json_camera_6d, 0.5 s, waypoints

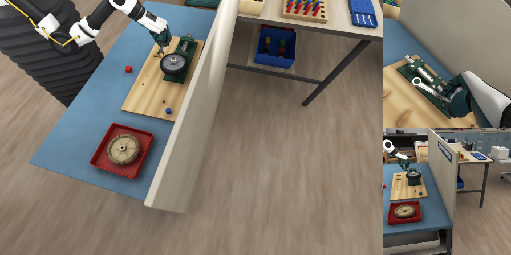R -127 -374 768, 8 46 88, 99 4 -11, 9, tips 15 32 124, 24 56 126, 6 57 125, -10 43 56, -22 41 51. Base. Camera 647, -2 -45 -89
{"arm": {"position": [-0.127, -0.374, 0.768], "rotation": [0.088, -0.886, 0.455, 0.993, 0.042, -0.110], "gripper": 0.009, "thumb": [0.015, 0.032, 0.124], "index": [0.024, 0.056, 0.126], "middle": [0.006, 0.057, 0.125], "ring": [-0.010, 0.043, 0.056], "little": [-0.022, 0.041, 0.051]}, "base": [0.000, 0.000, 0.000]}

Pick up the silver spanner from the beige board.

{"arm": {"position": [-0.061, -0.264, 0.671], "rotation": [-0.218, -0.861, 0.460, 0.972, -0.233, 0.025], "gripper": 0.000, "thumb": [0.017, 0.048, 0.119], "index": [0.022, 0.047, 0.123], "middle": [0.005, 0.049, 0.122], "ring": [-0.010, 0.043, 0.056], "little": [-0.021, 0.041, 0.052]}, "base": [0.000, 0.000, 0.000]}
